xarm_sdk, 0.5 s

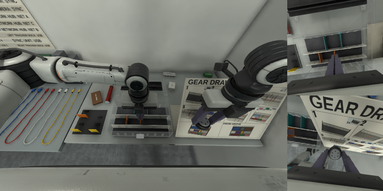R 299 -234 156, 0 0 -100, 0 -100 0, 56. L 352 16 78, 0 0 -100, -2 -100 0, 2. Base. Head 0 52. Camera 145 0 516, 62 0 -79, 0 -100 0
right.set_servo_cartesian([299.1, -233.9, 156.3, -180.0, -0.1, 0.0])
right.set_gripper_position(372)
left.set_servo_cartesian([351.9, 15.6, 77.9, 179.9, -0.3, -0.9])
left.set_gripper_position(12)
base.move(0.0, 0.0, 0.0)
head.move(0.1, 51.9)

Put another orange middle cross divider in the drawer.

right.set_servo_cartesian([299.1, -233.9, 156.5, -179.9, -0.1, -0.1])
right.set_gripper_position(327)
left.set_servo_cartesian([350.8, 14.5, 74.6, 179.9, -0.3, -0.9])
left.set_gripper_position(0)
base.move(0.1, 0.0, 0.0)
head.move(0.2, 51.9)
